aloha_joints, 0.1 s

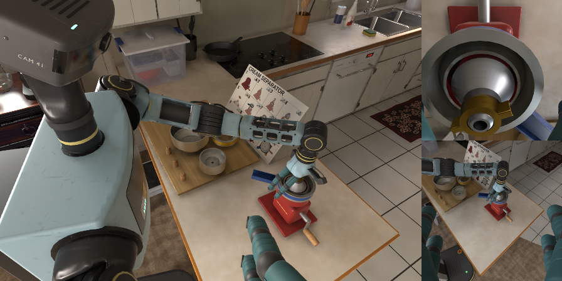R joints 25 86 39 107 -39 97 -106, 309 -298 660, 40 75 -53, 89 -45 4, 112, tips 19 -66 131, 19 66 131, -19 66 131, -19 -66 131. L joints 60 6 -48 53 44 -99 46, 579 96 171, -3 1 -100, -97 -23 3, 112, tips 18 84 122, 19 -83 122, -19 -83 122, -19 82 122. Torso joints 899. Base. Camera 198 -347 864, 15 71 -69, 98 -21 0
[1.040, 0.104, -0.846, 0.930, 0.765, -1.725, 0.799, 1.00, 0.018, 0.084, 0.122, 0.019, -0.083, 0.122, -0.019, -0.083, 0.122, -0.019, 0.082, 0.122, 0.444, 1.496, 0.685, 1.876, -0.688, 1.686, -1.857, 1.00, 0.019, -0.066, 0.131, 0.019, 0.066, 0.131, -0.019, 0.066, 0.131, -0.019, -0.066, 0.131, 0.899, 0.000, 0.000, 0.000]

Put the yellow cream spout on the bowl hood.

[1.062, 0.115, -0.833, 0.967, 0.777, -1.777, 0.803, 1.00, 0.018, 0.084, 0.122, 0.019, -0.084, 0.122, -0.019, -0.084, 0.121, -0.019, 0.083, 0.122, 0.444, 1.495, 0.685, 1.877, -0.689, 1.686, -1.857, 1.00, 0.019, -0.066, 0.131, 0.019, 0.066, 0.131, -0.019, 0.066, 0.131, -0.019, -0.066, 0.131, 0.899, 0.000, 0.000, 0.000]
